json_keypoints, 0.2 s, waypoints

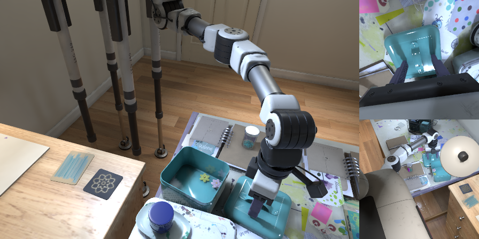R 664 -564 37, 0 0 -100, -25 -97 0, 61. Camera 563 -915 528, -21 74 -63, 95 30 3
{"arm": {"points": [663.4, -564.1, 157.4, 673.7, -525.0, 37.4, 653.6, -603.1, 37.3]}}

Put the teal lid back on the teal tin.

{"arm": {"points": [663.3, -565.6, 157.0, 669.1, -544.0, 37.4, 658.9, -583.4, 36.7]}}
